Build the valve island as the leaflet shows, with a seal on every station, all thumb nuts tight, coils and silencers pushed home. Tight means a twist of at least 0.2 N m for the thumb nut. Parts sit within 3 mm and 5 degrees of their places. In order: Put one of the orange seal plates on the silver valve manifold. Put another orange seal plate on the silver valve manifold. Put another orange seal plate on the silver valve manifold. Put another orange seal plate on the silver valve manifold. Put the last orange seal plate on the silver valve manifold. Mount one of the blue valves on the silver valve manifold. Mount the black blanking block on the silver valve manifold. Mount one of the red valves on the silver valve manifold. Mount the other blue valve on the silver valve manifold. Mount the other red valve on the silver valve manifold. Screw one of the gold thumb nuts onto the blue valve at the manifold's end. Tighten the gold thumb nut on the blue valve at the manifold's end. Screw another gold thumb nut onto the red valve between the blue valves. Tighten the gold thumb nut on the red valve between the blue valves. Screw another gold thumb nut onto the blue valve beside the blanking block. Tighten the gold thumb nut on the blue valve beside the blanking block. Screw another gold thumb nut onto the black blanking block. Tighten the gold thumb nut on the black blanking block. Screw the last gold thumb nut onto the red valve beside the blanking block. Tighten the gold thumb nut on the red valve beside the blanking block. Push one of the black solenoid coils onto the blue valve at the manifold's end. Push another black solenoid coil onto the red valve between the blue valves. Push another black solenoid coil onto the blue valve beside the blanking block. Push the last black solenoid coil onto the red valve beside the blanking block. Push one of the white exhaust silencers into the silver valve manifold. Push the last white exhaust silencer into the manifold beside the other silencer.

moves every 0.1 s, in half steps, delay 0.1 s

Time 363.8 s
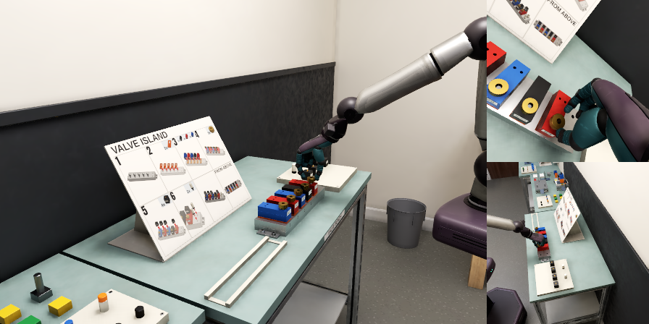C517 R546596522501600500414501550022t508519625i515567626m506543573r490541565l478540558e641499481

R493496445t508508500
R527498469t507512499
R558498495t502504500
R569498522t499500500
R563498541
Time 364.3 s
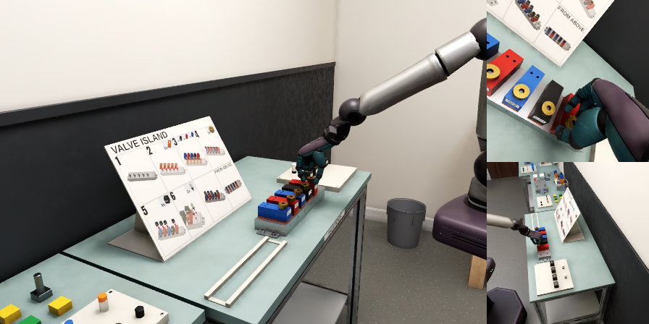C517 R549595517499600500413499550015t516527625i516570626m507543574r490541565l478540559e646498479

R540500553r500499501
R514502554i499490499
R477500532i500488498
R446500505i500497499
R437500479
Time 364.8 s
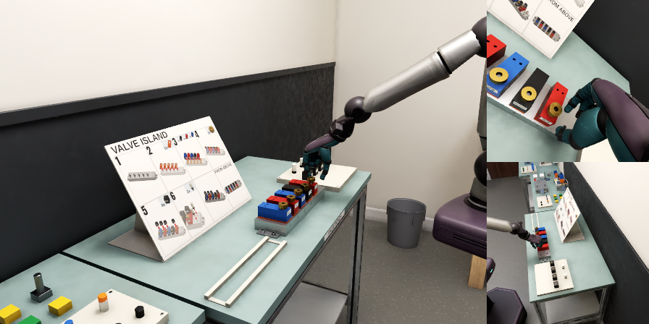C517 R551595524500600500414500550014t515526625i515566625m507543574r490540566l478540559e647497482

R444498456i500502501
R466496448
R492496447t508508499
R525498468t508512499
R558498494t502505499
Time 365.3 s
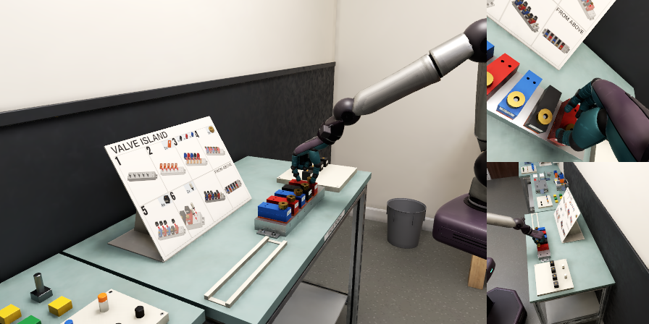C517 R544595516500600500413500550015t516526624i515568626m507543574r490540566l478540559e642499478

R569498520t499500500
R563498541
R540500553i500498499
R514502554i500490498
R477500532i500488498
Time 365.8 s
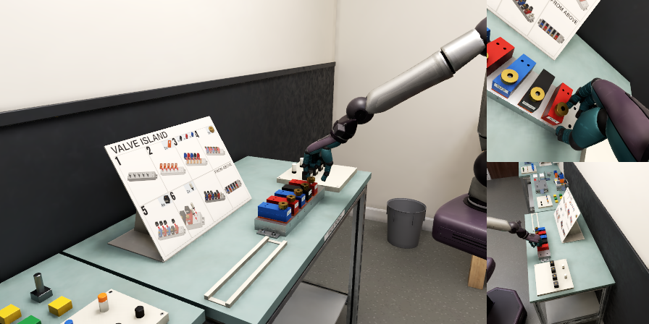C517 R554595522500600500414500550017t515526624i515572626m507543574r490540566l478540559e648497481

R446500505i500497499
R437500479i499500500
R443498458
R466498448t502502500i500501501
R492498447t508508500
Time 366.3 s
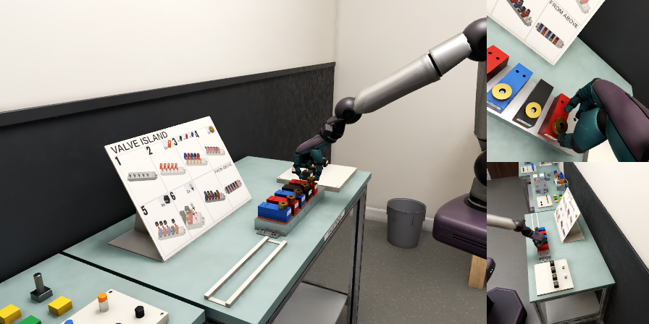C517 R545595521501600500414501550024t508517625i515567625m507543574r490540566l478540559e641499481

R525498466t508512499
R558498494t503505500
R569496520t500501500
R563498541t499499500
R540500553
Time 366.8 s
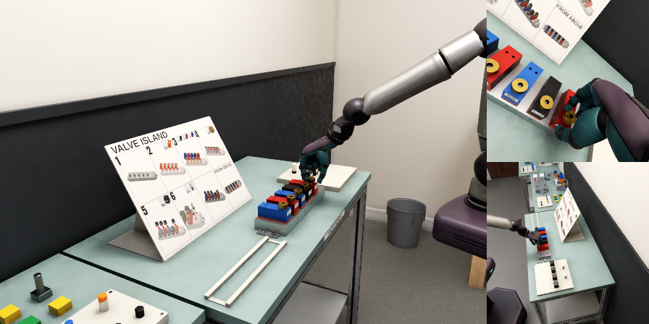C517 R550595517499600500413499550016t516527624i516573627m507543574r490540566l478540559e646498479

R514502554t499499500i499490498
R479500532i500488498
R446500505i500497499e445516489
R437500479i500501500
R441498457
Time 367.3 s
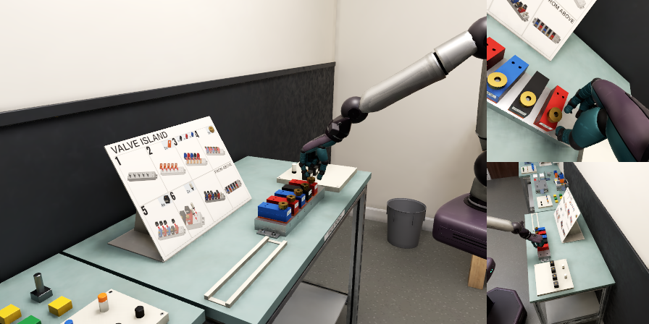C517 R549595524500600500414500550014t515526624i515566625m507543574r490540566l478540559e645498482

R466496448
R492496447t508508499
R525498468t507512499
R558498494t502504499
R569498520t499500500
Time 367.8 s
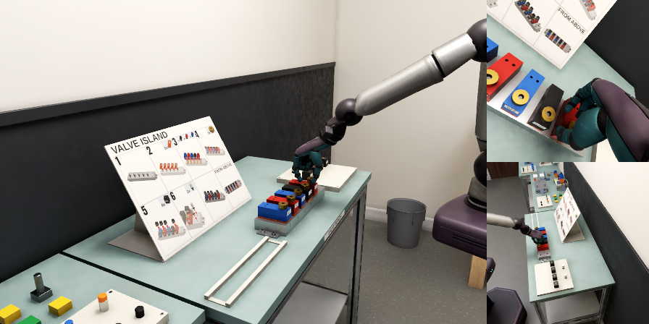C517 R547595516500600500413500550013t516527624i515568625m507543574r490540566l478540559e643499477

R563498541
R540500553
R514502554i500490499
R477500532i500488499
R446500505i500496499
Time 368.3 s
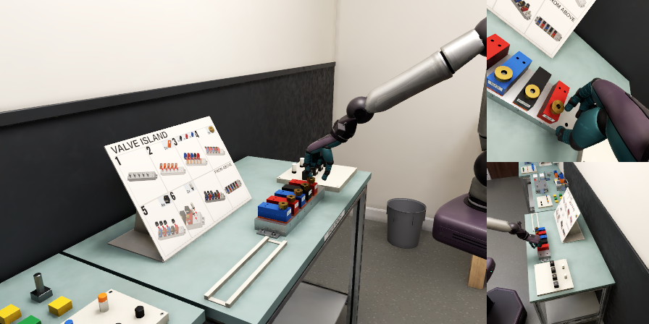C517 R553595524500600500414500550015t515526624i515569625m507543574r490540566l478540559e648497481

R437500479i499500500
R443498458i500502500
R466496448
R492498447t508508500
R525498466t508512499
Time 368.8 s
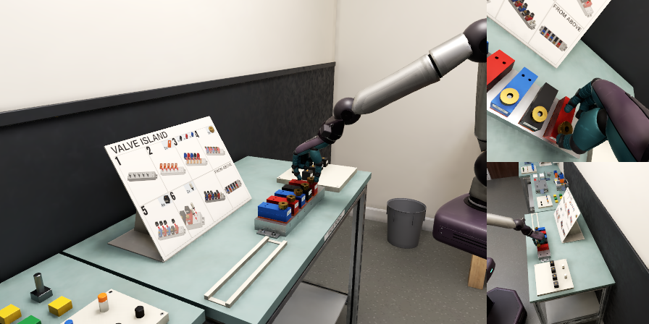C517 R544595518500600500413500550021t512519625i515568625m507543574r490540566l478540559e640499479

R558498494t503505499
R569498522t500501500
R563498543t499499500
R540500553
R514502554t499499500i499490499
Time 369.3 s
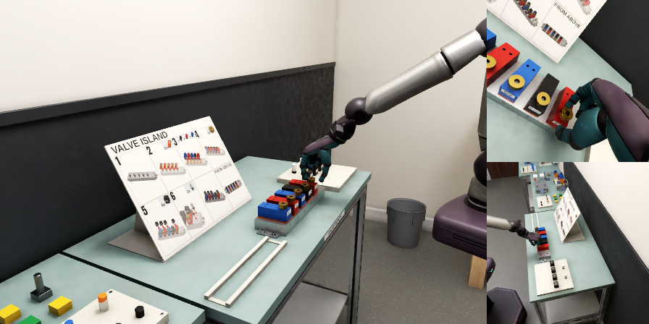C517 R552595519499600500413499550019t516527624i515578626m507543574r490540566l478540559e647497479

R478500530i500488499
R446500505i500496500
R437500479i501500500
R443498458i500502500
R458496455
